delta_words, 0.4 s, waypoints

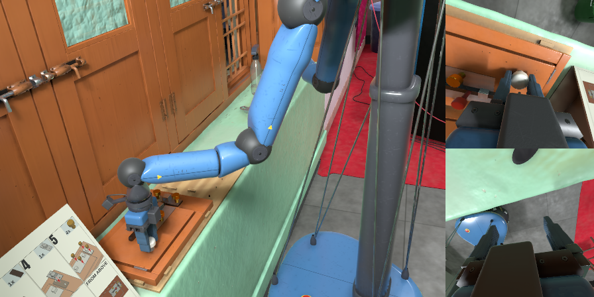R 234 658 1740, 0 100 0, 47 0 88, 94. L -269 725 853, 0 100 0, -29 0 -96, 34. Base. Camera 791, -4 47 88, 100 9 0

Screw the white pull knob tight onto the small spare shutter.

R right 0 L up 2 cw 55 close 33 B500500500
